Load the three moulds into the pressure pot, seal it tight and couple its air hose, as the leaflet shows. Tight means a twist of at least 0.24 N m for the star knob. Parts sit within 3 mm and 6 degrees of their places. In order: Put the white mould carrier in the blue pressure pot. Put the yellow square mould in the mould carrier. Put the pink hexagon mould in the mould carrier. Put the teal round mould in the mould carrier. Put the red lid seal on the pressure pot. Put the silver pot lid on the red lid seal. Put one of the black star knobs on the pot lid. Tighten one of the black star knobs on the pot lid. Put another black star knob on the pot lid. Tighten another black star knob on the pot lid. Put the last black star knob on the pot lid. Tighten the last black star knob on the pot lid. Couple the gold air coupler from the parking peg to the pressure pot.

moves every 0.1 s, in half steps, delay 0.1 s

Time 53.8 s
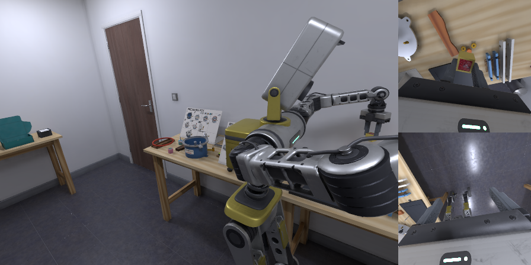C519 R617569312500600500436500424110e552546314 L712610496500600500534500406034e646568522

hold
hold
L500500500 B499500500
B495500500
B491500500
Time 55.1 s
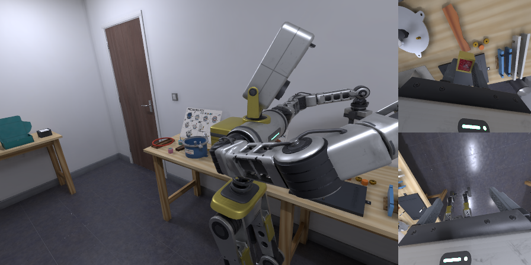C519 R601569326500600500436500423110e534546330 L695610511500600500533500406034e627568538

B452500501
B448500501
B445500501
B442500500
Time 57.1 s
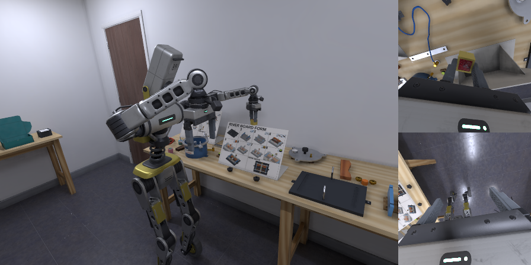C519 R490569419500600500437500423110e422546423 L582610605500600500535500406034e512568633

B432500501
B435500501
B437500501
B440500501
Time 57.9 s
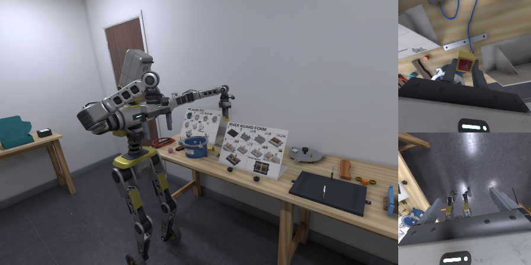C519 R448569454500600500437500422110e382546456 L539610640500600500535500406034e471568667

B456500501
B461500500
B465500500
B469500501
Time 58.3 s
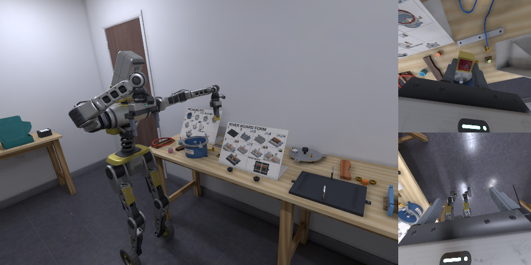C519 R434568466500600500437500422110e368546467 L525610652501600500535500407034e457568678

B474500501
B478500500
B483500500
B488500500
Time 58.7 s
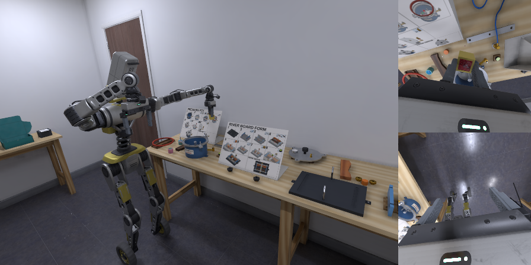C519 R426568472500600500438500422110e362546472 L517610659500600500536500407034e450568683

B493500500
B497500500
hold
hold
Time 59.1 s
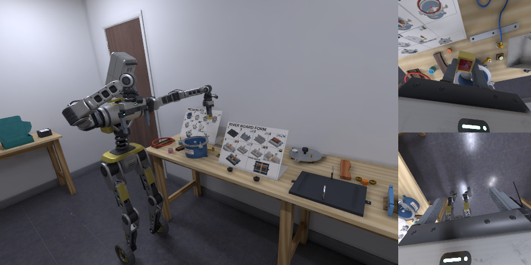C519 R424568474500600500438500422110e359546475 L514610661500600500536500407034e447568685

L494502490500506500500
L486504478500512500500
L478508464500520500500
L473512451500526500500
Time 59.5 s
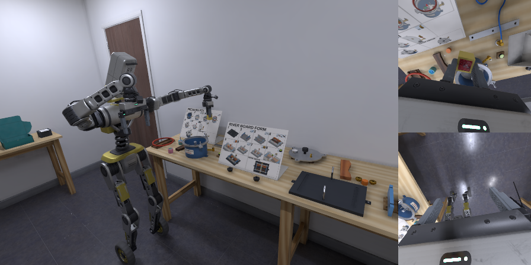C519 R424569474500600500438500422110e359546475 L512611658501600500530500405034e446568686

L470514446500528500500
L471514448498530501500
L469514449499530503500
L471512448501530502500
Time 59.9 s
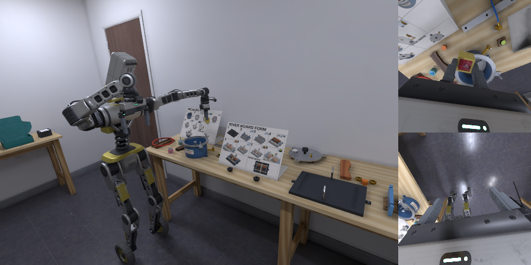C519 R424569474500600500438500422110e359546475 L506613648501600500511500401034e446567686

L471512448500530500500
L472514449500528500500
L473518456500528500500
L477518460498530501500
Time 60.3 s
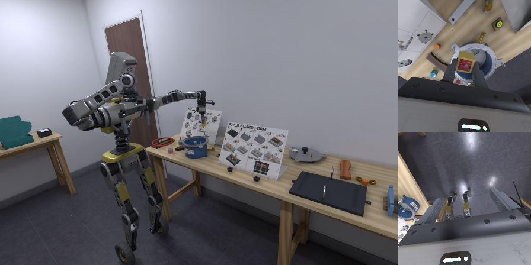C519 R424569474500600500438500422110e359546475 L499617635500600500486501401034e448568685

L483520466498530501500
L487522473500530500500
L487522477500528500500
L487522477500528500500
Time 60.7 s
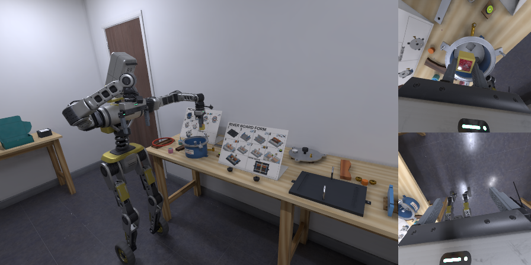C519 R424569474500600500438500422110e359546475 L496621629500600500466500406034e449569684

L487526477500530500500
L490530478500528500500
L494540485500524500500
L499552489500522500500
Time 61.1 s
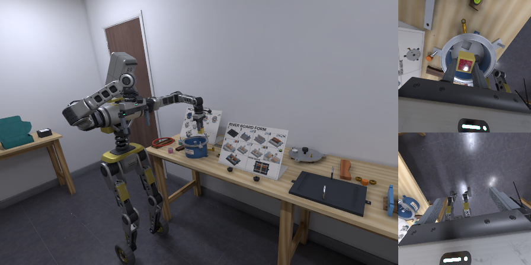C519 R424569474500600500438500422110e359546475 L493628624500600500445500417034e451571682

L500558496500516500500
L502556499500512500500
L501546502499508498500
L499532503499506498500
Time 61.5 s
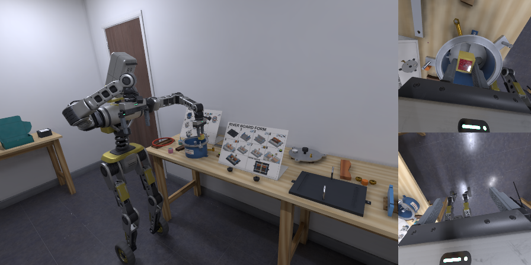C519 R424569474500600500438500422110e359546475 L493640623500600500435500424034e453572681

L498516501
hold
hold
hold
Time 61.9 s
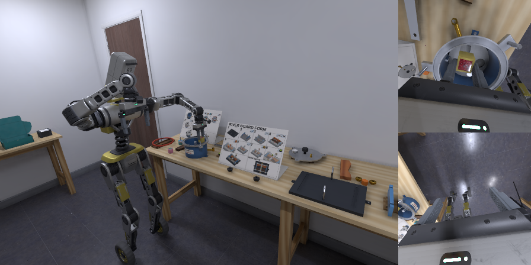C519 R424569474500600500438500422110e359546475 L493644623500600500434500425034e453573681

L500510500
L497522499
L497536499
L498544501
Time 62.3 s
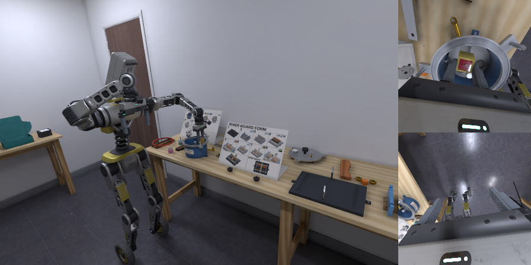C519 R424569474500600500438500422110e359546475 L493648623500600500434500425034e453573680

L498550501
L498550501
L500546500
L500540500
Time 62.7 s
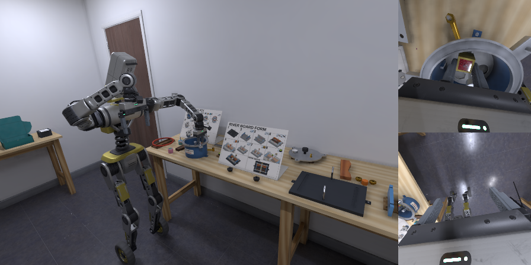C519 R424569474500600500438500422110e359546475 L492659623500600500434500425034e455576678

L500528500
L499518498
L500510500
hold
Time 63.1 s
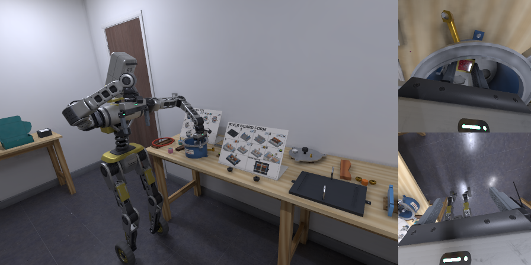C519 R424569474500600500438500422110e359546475 L492664623500600500434500425034e456578677

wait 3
L498500501
L498504501
L498506501
L498506501
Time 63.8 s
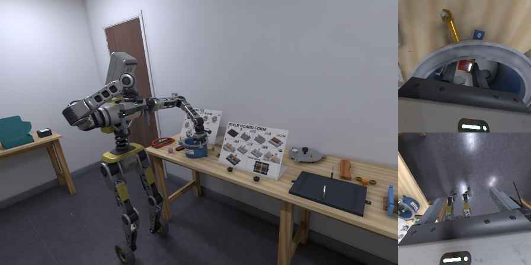C519 R424569474500600500438500422110e359546475 L492664623500600500434500425034e456578677

L498506501
L498508501
L499508498
L500504500
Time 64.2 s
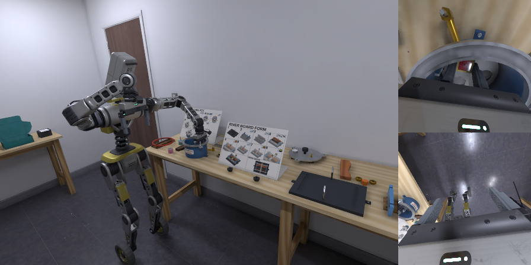C519 R424569474500600500438500422110e359546475 L492666623501600500434500425034e456579677

L500502500
hold
hold
L500500500500500500514
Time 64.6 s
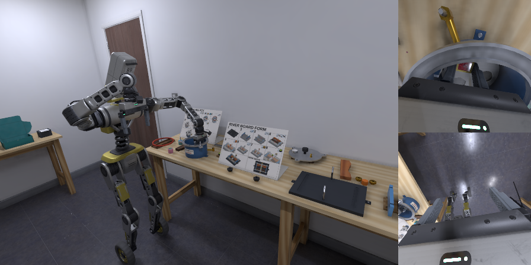C519 R424569474500600500438500422110e359546475 L492666623500600500434500425034e456579677

L500500500500500500507
hold
hold
hold
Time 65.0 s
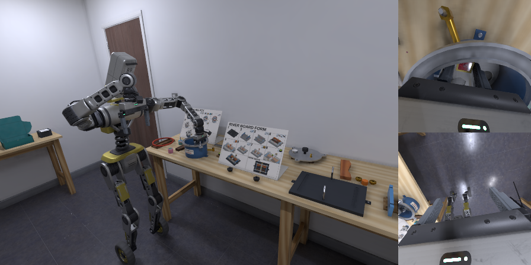C519 R424569474500600500438500422110e359546475 L492666623500600500434500425041e456579677

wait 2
L500488500
L498474501
L498458501
L501446502
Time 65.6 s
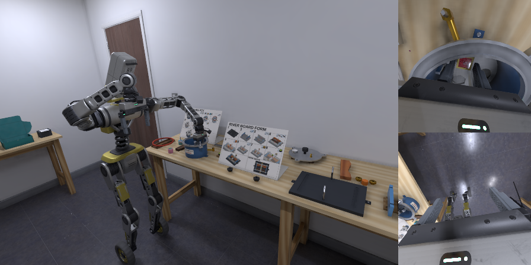C519 R424569474500600500438500422110e359546475 L492662623500600500434500425041e455578677

L502436499
L502432499
L499440498
L497452499
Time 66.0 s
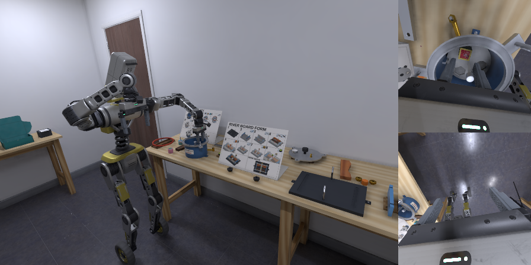C519 R424569474500600500438500422110e359546475 L492648623501600500434500425041e453574680

L497466499
L500476500
L500488500
hold
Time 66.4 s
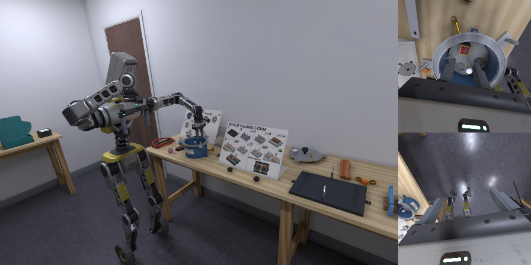C519 R424569474500600500438500422110e359546475 L492641623500600500434500425041e452572681

hold
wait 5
L499496498500492500519
L496490497500484500500
L491482496500476500500
